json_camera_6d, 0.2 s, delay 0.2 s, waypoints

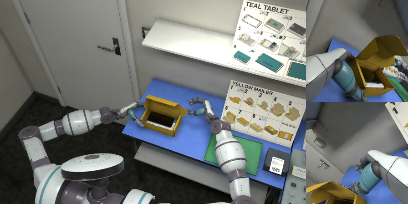R 218 27 1932, -84 -6 54, 40 -74 54, 46, tips 21 25 153, 30 91 155, 6 91 155. L -36 89 2020, 88 47 0, -40 74 -54, 119, tips 21 12 151, 30 -137 148, 6 -131 155. Base. Camera 2487, -6 -61 -79
{"right": {"position": [0.218, 0.027, 1.932], "rotation": [-0.369, -0.670, -0.644, 0.398, -0.740, 0.542], "gripper": 0.046, "thumb": [0.021, 0.025, 0.153], "index": [0.030, 0.091, 0.155], "middle": [0.006, 0.091, 0.155]}, "left": {"position": [-0.036, 0.089, 2.020], "rotation": [0.252, -0.473, -0.844, -0.399, 0.744, -0.536], "gripper": 0.119, "thumb": [0.021, 0.012, 0.151], "index": [0.030, -0.137, 0.148], "middle": [0.006, -0.131, 0.155]}, "base": [0.000, 0.000, 0.000]}

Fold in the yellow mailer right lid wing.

{"right": {"position": [0.208, 0.044, 1.923], "rotation": [-0.371, -0.668, -0.645, 0.390, -0.743, 0.545], "gripper": 0.046, "thumb": [0.021, 0.024, 0.154], "index": [0.030, 0.092, 0.154], "middle": [0.006, 0.091, 0.154]}, "left": {"position": [-0.036, 0.089, 2.021], "rotation": [0.256, -0.474, -0.842, -0.398, 0.743, -0.539], "gripper": 0.111, "thumb": [0.021, -0.004, 0.154], "index": [0.029, -0.123, 0.153], "middle": [0.006, -0.115, 0.156]}, "base": [0.000, 0.000, 0.000]}
